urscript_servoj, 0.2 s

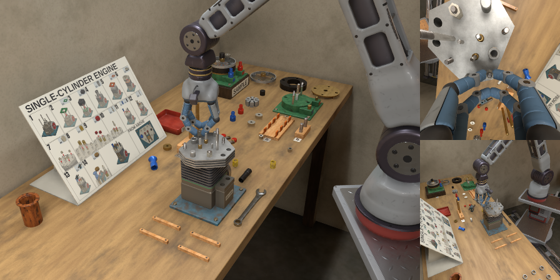R joints 30 22 109 0 48 -18, 725 -256 186, 0 0 -100, 98 -22 0, 6, tips 18 -11 145, 18 11 145, -18 5 143, -18 -4 142. Torso joints 399. Base. Camera 752 757 761, -4 -85 -52, -100 5 0
servoj([0.5286, 0.3889, 1.9030, 0.0008, 0.8460, -0.3093])
rq_move(243)
set_thumb([0.018, -0.011, 0.145])
set_index([0.018, 0.011, 0.145])
set_middle([-0.018, 0.005, 0.143])
set_ring([-0.018, -0.004, 0.142])
set_torso([0.399])
set_base([0.000, 0.000, 0.0000])

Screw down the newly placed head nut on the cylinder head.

servoj([0.5278, 0.3726, 1.9265, -0.0021, 0.8396, 0.1593])
rq_move(255)
set_thumb([0.018, 0.016, 0.128])
set_index([0.018, -0.028, 0.118])
set_middle([-0.018, -0.027, 0.119])
set_ring([-0.018, 0.027, 0.120])
set_base([0.000, 0.000, 0.0002])
